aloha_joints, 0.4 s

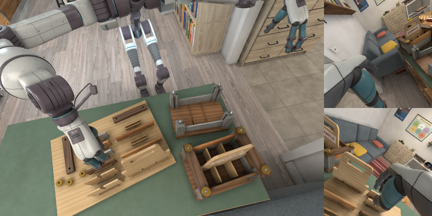R joints 144 58 -100 93 79 -63 35, 868 -347 983, 0 0 -100, 100 7 0, 18, tips 21 39 153, 33 77 154, 9 77 154. L joints 84 72 -13 110 72 -94 24, 679 498 1046, 0 1 -100, -100 -1 0, 119, tips 21 14 152, 30 -130 154, 6 -130 154. Torso joints 276. Camera 1088 -155 1523, -49 11 -86, 34 94 -7
[1.460, 1.249, -0.232, 1.926, 1.250, -1.640, 0.412, 1.00, 0.021, 0.014, 0.152, 0.030, -0.130, 0.154, 0.006, -0.130, 0.154, 2.519, 1.006, -1.751, 1.621, 1.387, -1.107, 0.612, 0.15, 0.021, 0.039, 0.153, 0.033, 0.077, 0.154, 0.009, 0.077, 0.154, 0.276]

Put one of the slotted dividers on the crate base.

[1.459, 1.249, -0.233, 1.926, 1.249, -1.640, 0.412, 1.00, 0.021, 0.014, 0.152, 0.030, -0.130, 0.154, 0.006, -0.130, 0.154, 2.451, 1.034, -1.774, 1.511, 1.426, -0.996, 0.458, 0.15, 0.021, 0.038, 0.153, 0.033, 0.077, 0.154, 0.009, 0.077, 0.154, 0.276]
